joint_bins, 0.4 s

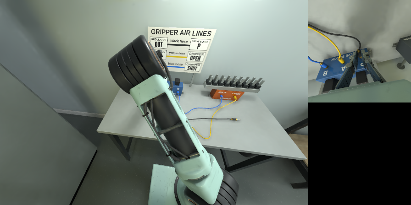R joints -58 43 -49 102 50 28 -16, 616 194 66, 46 3 -89, -1 100 3, 14. Torso joints 322. Base. Camera -6 146 607, 67 10 -74, 14 -99 0

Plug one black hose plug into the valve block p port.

129 129 128 126 128 129 128 1 128 128 128 128
